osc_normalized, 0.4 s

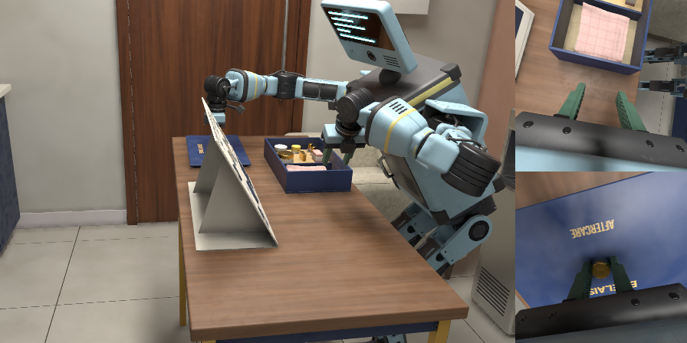R 657 -234 31, 0 0 -100, 0 100 0, 30. L 375 231 129, 0 -50 -87, -100 0 0, 50. Base. Camera 843 1507 589, -18 -92 -35, -98 18 4

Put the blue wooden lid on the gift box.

[0.000, -0.001, 0.019, 0.000, 0.000, 0.000, 1.00, 0.000, 0.000, 0.000, 0.000, 0.000, 0.000, 0.09, 0.000, 0.000, 0.000]
